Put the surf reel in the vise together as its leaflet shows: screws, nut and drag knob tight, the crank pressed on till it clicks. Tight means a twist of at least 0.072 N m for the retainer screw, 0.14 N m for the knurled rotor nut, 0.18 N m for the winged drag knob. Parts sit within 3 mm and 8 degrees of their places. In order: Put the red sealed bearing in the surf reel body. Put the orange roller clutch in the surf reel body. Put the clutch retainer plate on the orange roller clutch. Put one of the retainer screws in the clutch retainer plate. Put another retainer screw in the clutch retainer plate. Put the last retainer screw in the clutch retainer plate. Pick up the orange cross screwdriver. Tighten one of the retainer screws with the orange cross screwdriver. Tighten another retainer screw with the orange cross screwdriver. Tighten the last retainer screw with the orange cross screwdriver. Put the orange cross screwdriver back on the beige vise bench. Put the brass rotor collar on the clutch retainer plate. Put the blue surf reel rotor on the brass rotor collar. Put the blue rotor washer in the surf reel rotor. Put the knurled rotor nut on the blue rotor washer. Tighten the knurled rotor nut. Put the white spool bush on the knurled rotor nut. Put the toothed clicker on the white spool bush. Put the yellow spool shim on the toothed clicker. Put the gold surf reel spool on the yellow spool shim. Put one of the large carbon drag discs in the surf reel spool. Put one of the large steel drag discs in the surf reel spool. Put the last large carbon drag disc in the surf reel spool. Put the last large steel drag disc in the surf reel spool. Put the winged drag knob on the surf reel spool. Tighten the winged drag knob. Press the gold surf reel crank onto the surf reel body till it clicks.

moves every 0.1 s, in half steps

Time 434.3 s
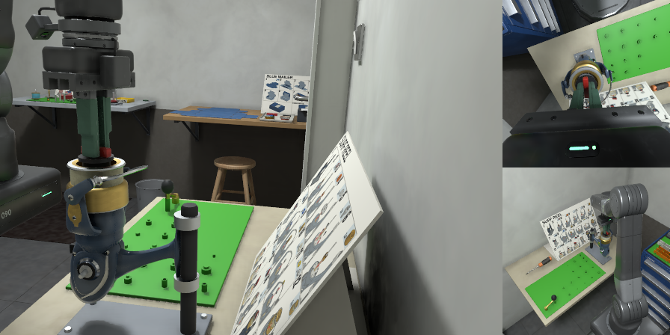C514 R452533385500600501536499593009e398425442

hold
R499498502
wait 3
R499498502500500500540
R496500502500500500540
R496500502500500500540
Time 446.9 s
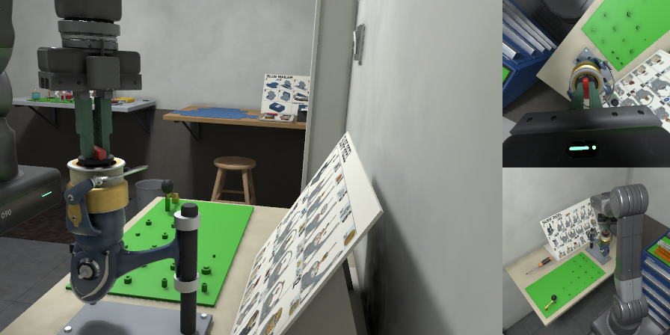C514 R451533385500600500575500566009e398425442

R497500500500512500500
R497500500500552500497
R497500500500590500500
R497500500500608500500
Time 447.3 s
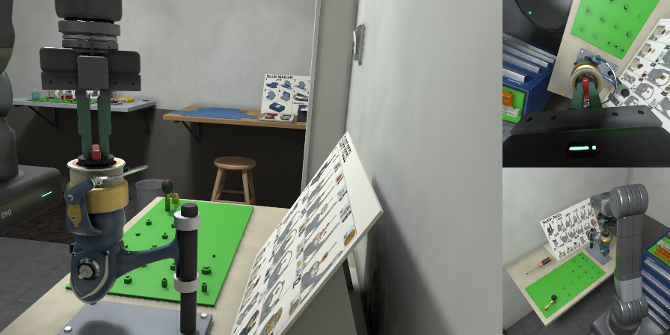C514 R452533386500600500596500527009e398425442

R496500499500612500500
R496500499500612500500
R496500499500612500500
R496500499502612501500
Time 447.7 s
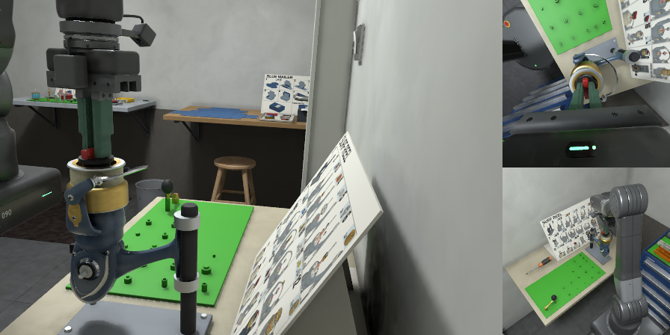C514 R452534386501600500590499456009e398425442

R494500500502610501500
R494500500500610500500
R492500501500612500500
R492500501500612500500
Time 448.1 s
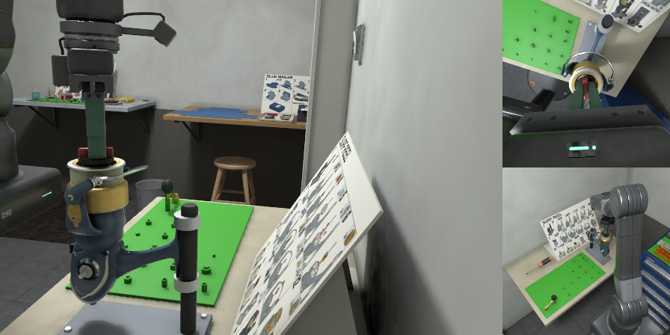C514 R452534385501600499519499402009e398425442

R490500502502612501500
R492500503502612501500
R492500503502612501500
R492502503502612501500
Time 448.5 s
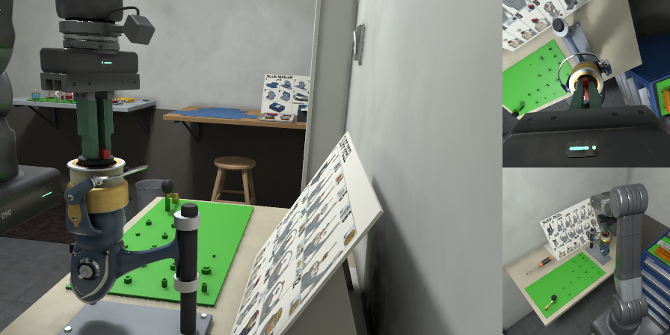C514 R452534385501600499440500420009e398425442

R492502506502612501500
R492500506502612501500
R494500508502612501500
R495500506502612501500
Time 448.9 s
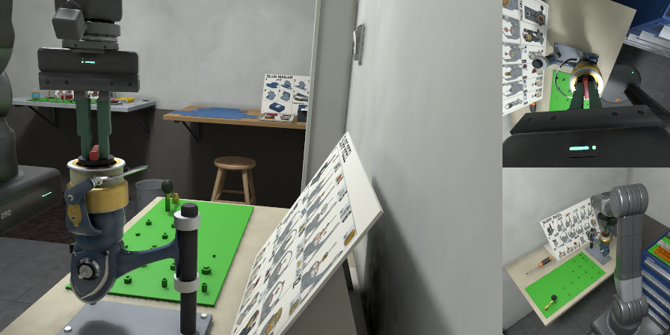C514 R452534384500600499400500490009e398425442

R495500506502612501500
R495502506500612500500
R495502506500610500500
R496502507503610500500
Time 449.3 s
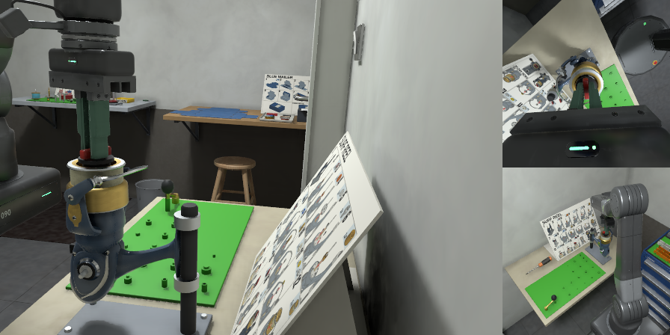C514 R451534384500600499425500566009e398425442

R498502506503612500500
R498500506500612500500
R498500506500612500500
R499500504501612498500
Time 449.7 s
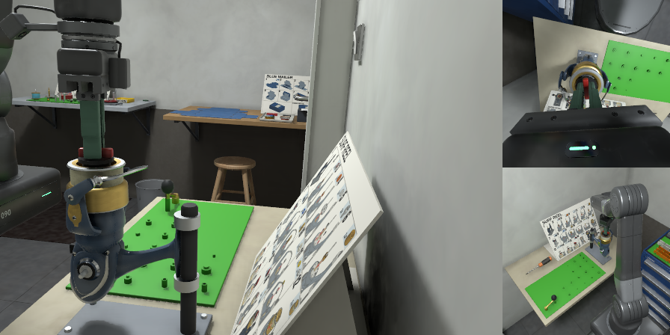C514 R451534385499600500499500600009e398425442

R499500504501602498500
R499500504500560500500
R499500504500520500500
hold
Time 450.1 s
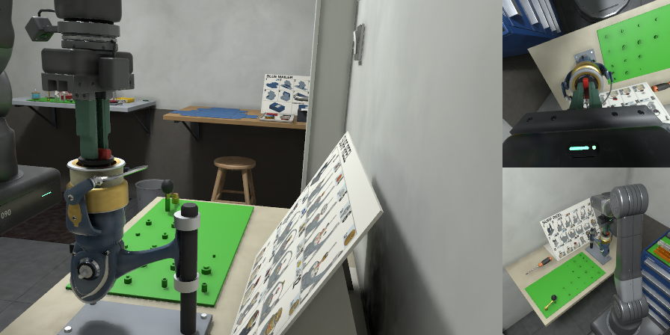C514 R451534385500600500536500593009e398425442

hold
R500500503500498500540
R499500502500498500540
R499500502500500500540
R500500503500500500540
R500500503500500500540
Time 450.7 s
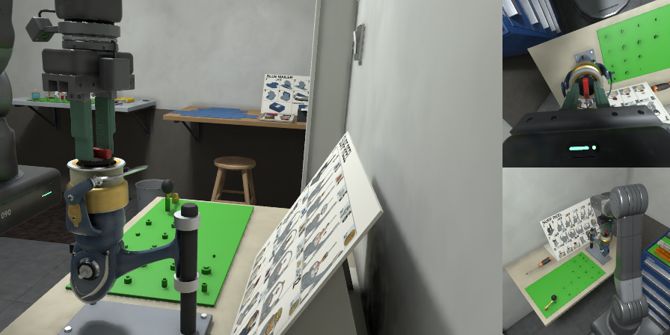C514 R451534385500600500535500594038e398425442

R497500503500500500522
hold
R499498502
R499498502500488500500
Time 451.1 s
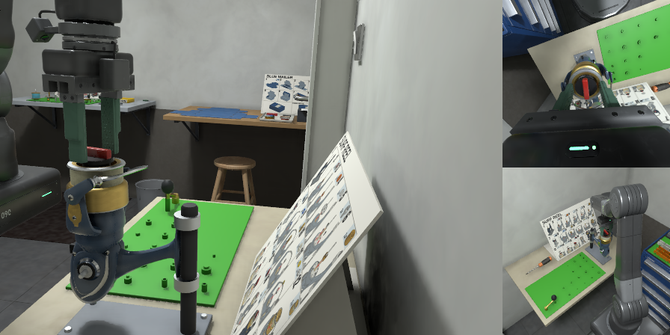C514 R451534385499600500535500594050e398425442

R499498502500450500500
R499498502500412500500
R499498502500396500500
R499498502500392500500
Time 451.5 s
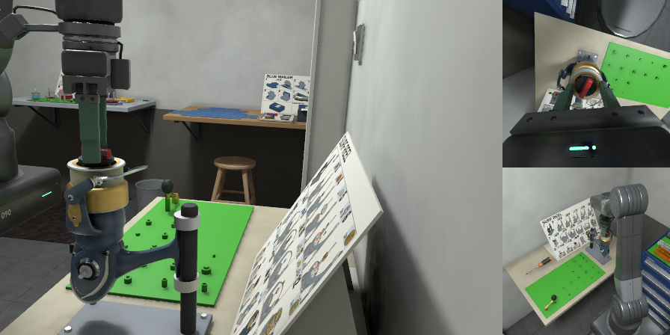C514 R451534385499600500471500596050e398426442

R497498500501392498500
R497496500501392498500
R499496502500392500500
R500498503500392500500
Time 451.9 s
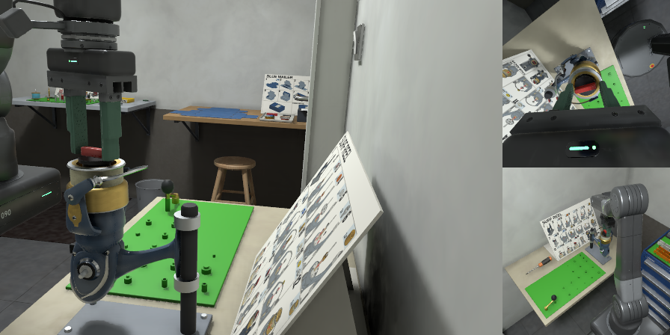C514 R451534385500600500410500544050e398425442

R500500503500392500500
R499500502500392500500
R497500500500392500500
R497500500500392500500
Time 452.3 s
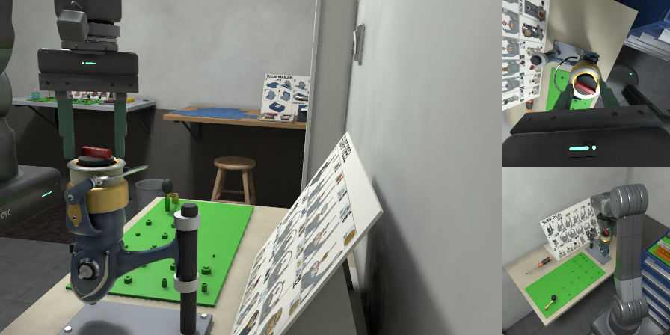C514 R452534385500600500406500465050e398426442

R499498502500392500500
R499498502500392500500
R499498502500392500500
R499500502500392500500
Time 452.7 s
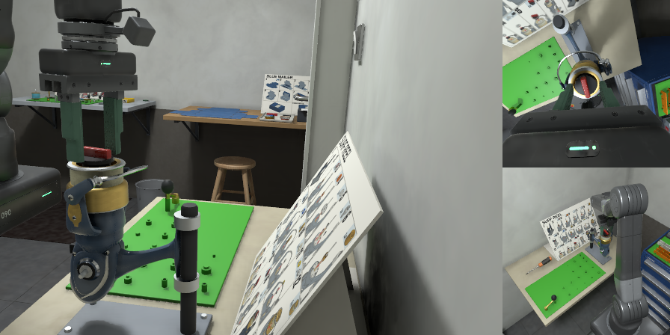C514 R452534385500600500461500408050e398426442

R499498502500392500500
R499498502498392499500
R497498503498392499500
R497498503500392500500
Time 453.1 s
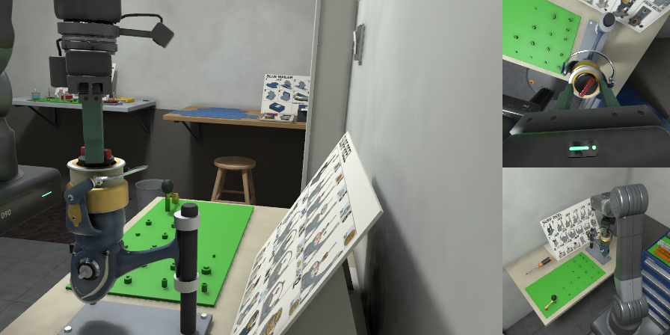C514 R452534385501600500540499408050e398425442

R499498502500392500500
R499500502500392500500
R497500503500392500500
R497500503500392500500
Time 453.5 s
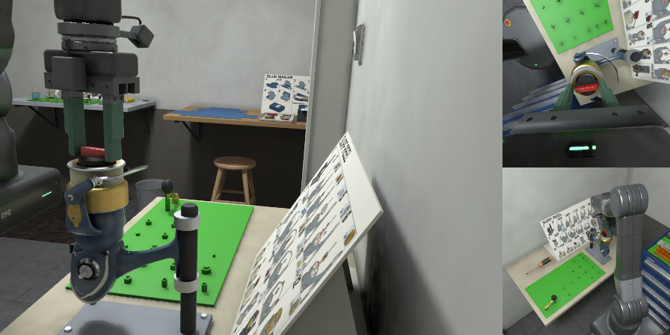C514 R451534385500600500594500467050e398426442

R499498502500392500500
R499498502500392500500
R497498503500392500500
R497498503500400500500
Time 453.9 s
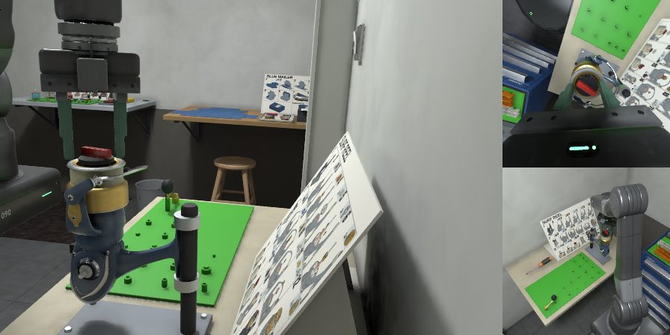C514 R451534385500600501589500545050e398426442

R499498502498430499500
R499498502498464499460
R499498502500486500460
R499498502500496500460
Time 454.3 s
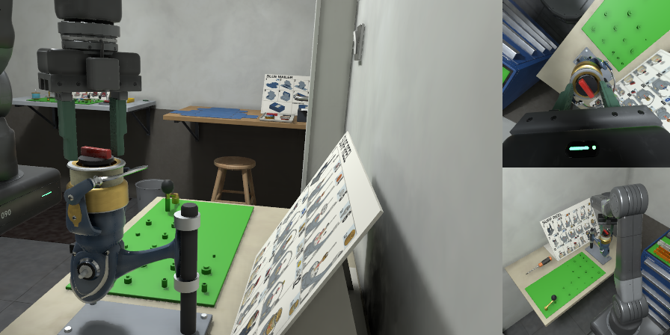C514 R451534385500600500575500566049e398425442

R499500502
R497500503500500500466
R499500502
hold
hold
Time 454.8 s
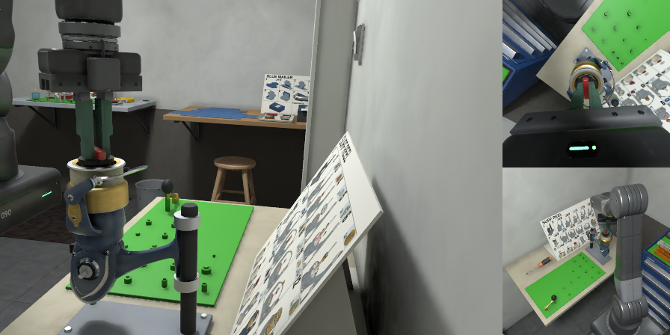C514 R452534385500600500575500566009e398425442

R496500502500512500500
R496500502500552500500
R497500500500590500500
R497500500500606500500
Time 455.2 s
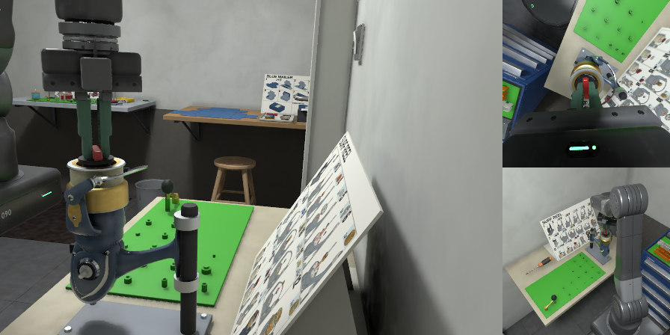C514 R452534385500600500593500536009e398425442

R496500502500610500500
R496500502500612500500
R494500500500612500500
R494498500500612500500
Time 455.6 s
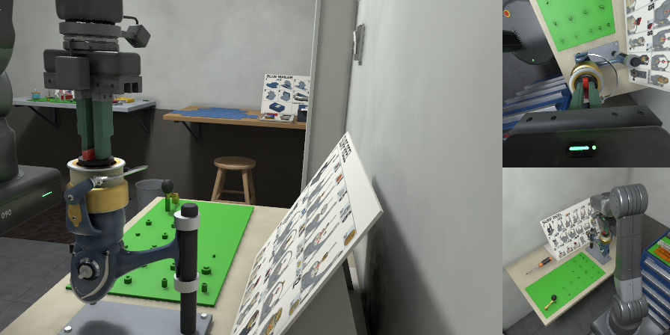C514 R452534385501600500590499456009e398425442

R494498500500612500500
R494500500500612500500
R494500500500610500500
R493498502500610500500
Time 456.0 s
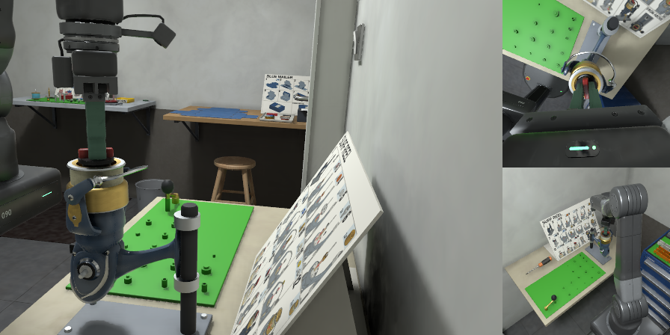C514 R452534385501600499529499404009e398425442

R493498502500612500500
R493498502500612500500
R493498502500612500500
R493498502500612500500
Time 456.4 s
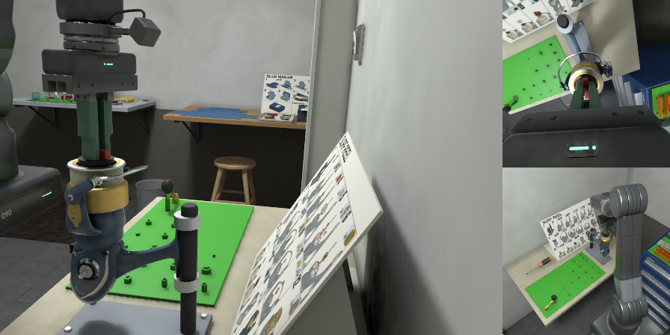C514 R452534385500600499458499409009e398426442

R493498502500610500500
R493498502500610500500
R495500503500612500500
R495498503500612500500
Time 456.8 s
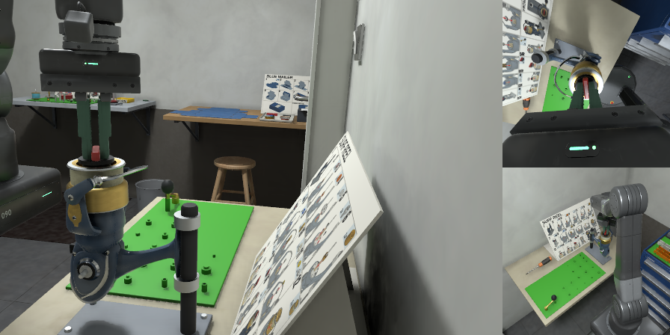C514 R452534385500600499402500480009e398426442

R495498503500612500500
R495498503500612500500
R495498503500610500500
R496498502500610500500
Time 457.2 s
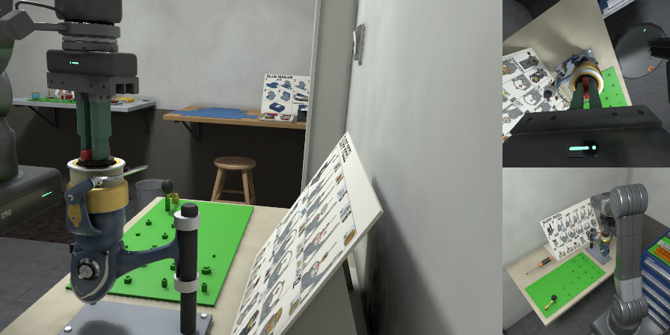C514 R452534385499600500419500558009e398426442

R496498502500612500500
R496498502500612500500
R496498502500612500500
R496498502500610500500
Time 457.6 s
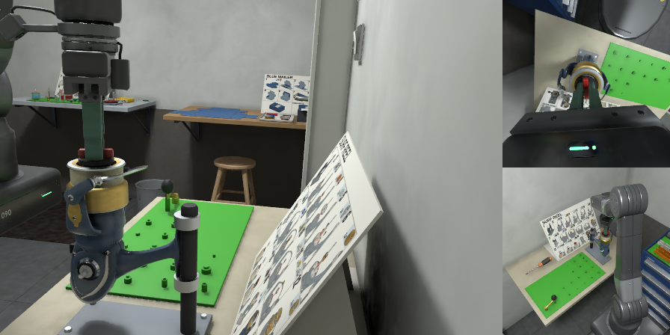C514 R451534385500600500488500599009e398426442

R496498502500600500500
R497498500500562500500
hold
R497498500
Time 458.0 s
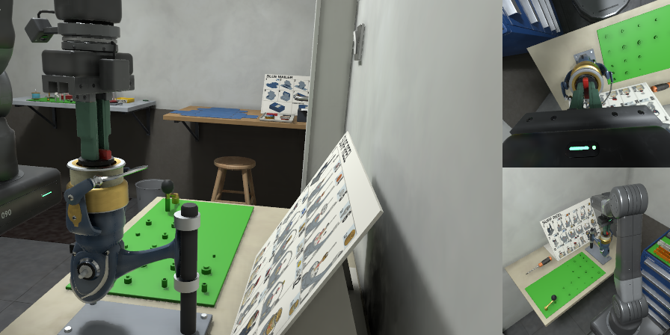C514 R451534385500600501535499594009e398426442

hold
R497498500500500500540
R497498500500500500540
R497498500500500500540
R497498500500500500540
R497498500500500500540
R499498502500500500522
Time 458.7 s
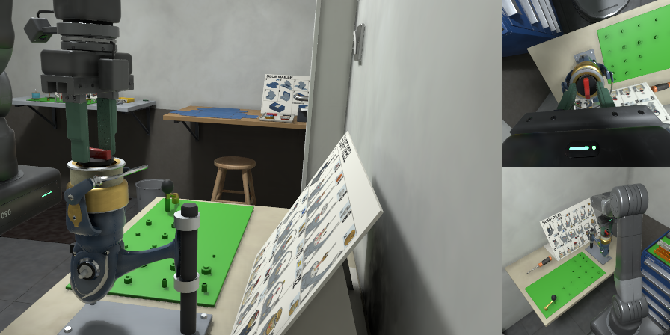C514 R451534385500600501535499594049e398426442

hold
hold
R499498502500490500500
R497498503500448500500
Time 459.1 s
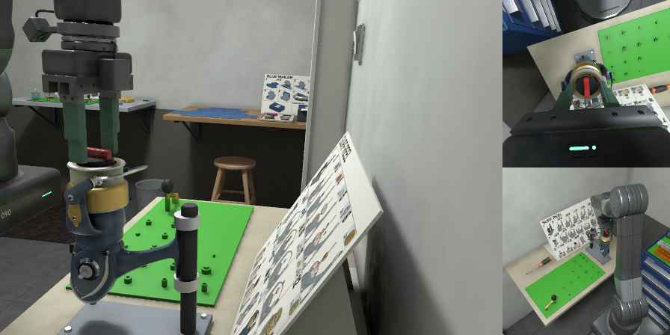C514 R451534385500600501527499596050e398426442

R497500503498406499500
R499500502498386499500
R500500500500384500500
R499500502500384500500
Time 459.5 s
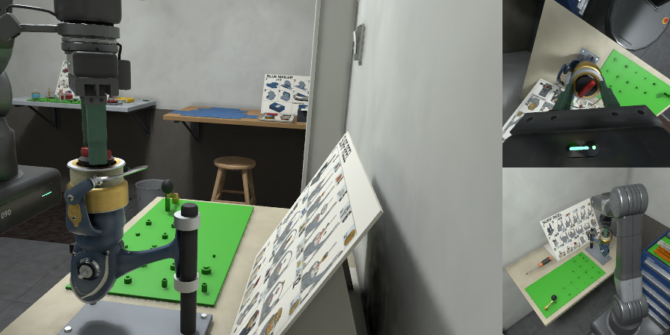C514 R451534385500600500447500585050e398426442

R497498500500384500500
R497498500500384500500
R499500502500384500500
R497498503500384500500
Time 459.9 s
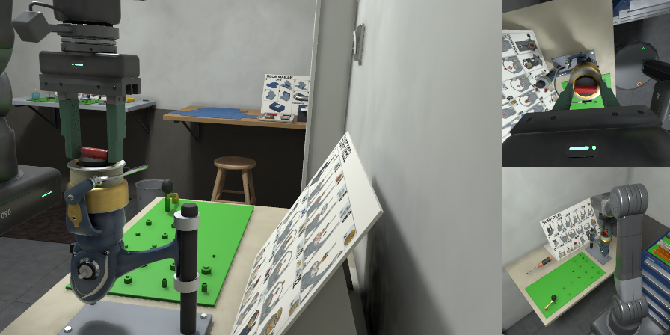C514 R451534384500600500401500513050e398426442

R497498503500384500500
R497498503500386500500
R500500503500386500500
R500498503500384500500
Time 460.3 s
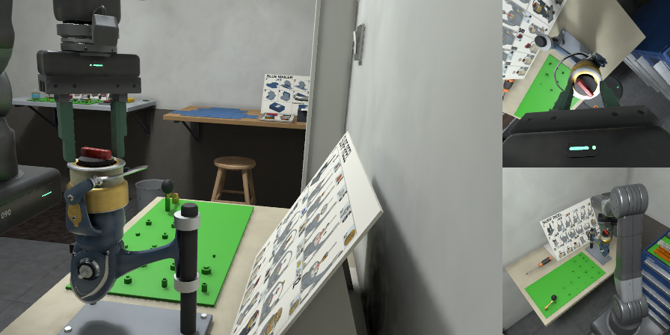C514 R452534385500600500426500433050e398426442

R499498502500392500500
R497498503500426500500
R497498503500462500460
R497498503500486500460
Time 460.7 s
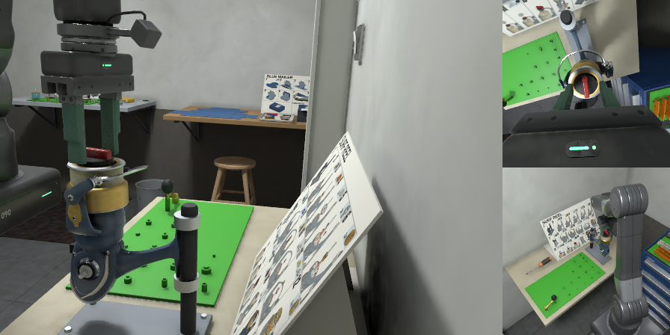C514 R452534385500600500465500407050e398426442

R499498502498496499460
hold
R499498502500502500460
R499498502500502500490
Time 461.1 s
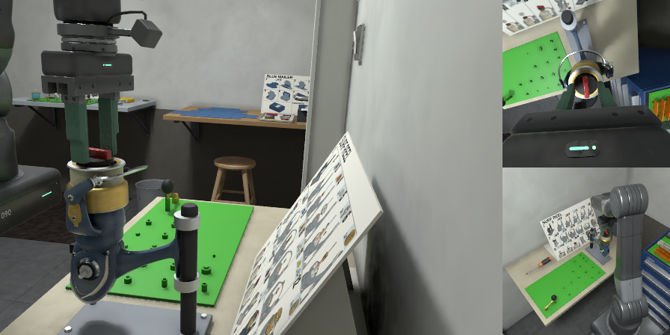C514 R452534385500600500465500406043e398426442

R499498502500500500490
R499502502500500500488
R499502502500500500500
hold
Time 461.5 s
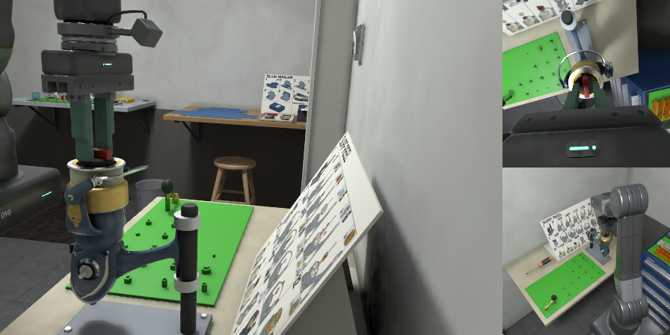C514 R452534385500600500465500406014e398425442

hold
hold
hold
R499500502500522500497
R499500502500544500500
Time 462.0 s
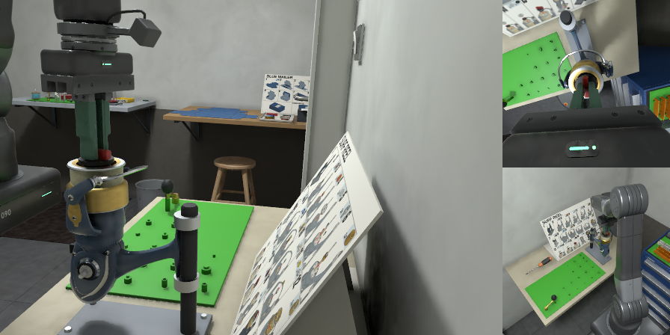C514 R451534385500600500459500409009e398426442

R499500502500552500500
R500500500500552500500
R499500502500552500500
R497500500500552500500
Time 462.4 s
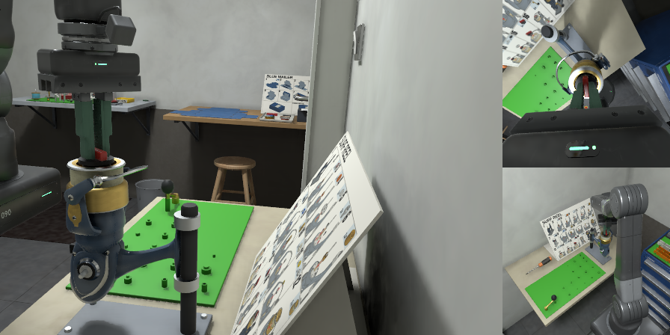C514 R452534385500600500427500431009e398425442

R497500500500554500500
R497500500500550500500
R497500500500530500500
hold
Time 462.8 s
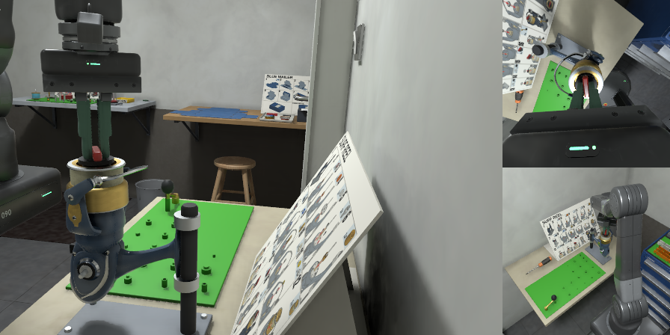C514 R452534385500600500409500459009e398425442

hold
R496500499500520500500
R496500499500538500500
R496500499500544500500
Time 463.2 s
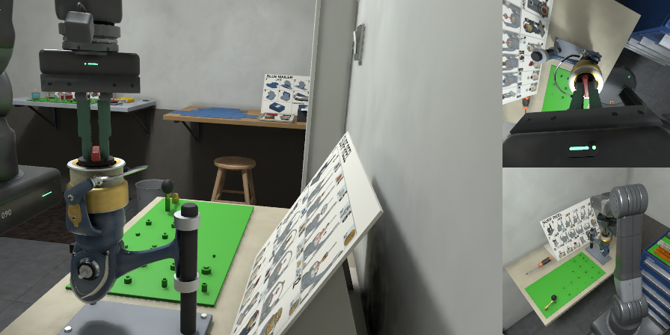C514 R452534385500600500405500469009e398425442

R496500499500542500500
R493500499500528500500
hold
R493500499
